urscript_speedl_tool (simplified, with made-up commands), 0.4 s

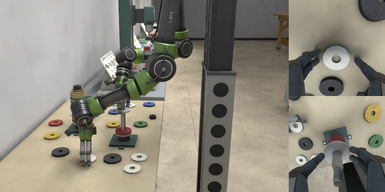R -104 458 1327, 0 100 0, 23 0 97, 61, tips 0 -39 146, 12 39 146, -12 38 147. L -243 615 1155, 0 100 -1, -5 1 100, 87, tips 0 52 145, 12 -52 147, -12 -51 147. Base. Camera 631, 0 29 96, 100 1 0

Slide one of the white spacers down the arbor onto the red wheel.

right: speedl(in_tool([0.000, 0.000, 0.011, 0.00, 0.00, 0.00]), a=5)
right: rq_move(162)
right: set_thumb([0.000, -0.002, 0.000])
right: set_index([0.000, 0.000, 0.000])
right: set_middle([0.000, 0.000, 0.000])
left: speedl(in_tool([0.000, 0.000, 0.000, 0.00, 0.00, 0.00]), a=5)
left: rq_move(80)
left: set_thumb([0.000, 0.000, 0.000])
left: set_index([0.000, 0.000, 0.000])
left: set_middle([0.000, 0.000, 0.000])
set_base([0.000, 0.000, 0.000])
